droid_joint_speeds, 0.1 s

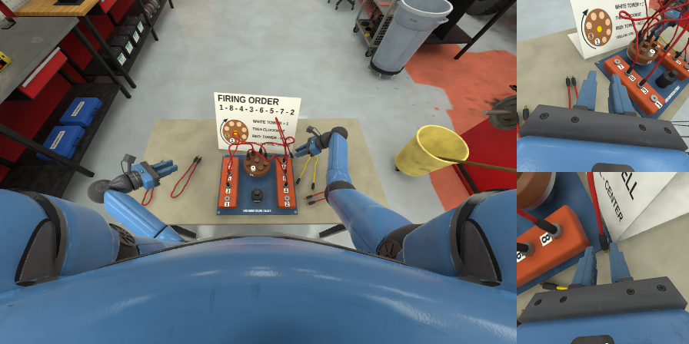R joints 15 29 55 40 -91 93, 605 -212 56, 9 64 -76, 95 -30 -13, 24. L joints 53 -1 115 68 -105 109, 431 349 224, 66 -61 -44, -68 -73 0, 23. Torso joints 806. Base. Head 0 63. Camera 93 0 832, 45 0 -89, 0 -100 0

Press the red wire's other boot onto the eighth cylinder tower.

[-0.11, 0.06, -0.21, -0.01, 0.17, 0.00, 0.75, 0.01, -0.01, 0.02, 0.01, -0.01, 0.00, 0.76, 0.000, 0.000, 0.000, 0.00, 0.00, 0.00]
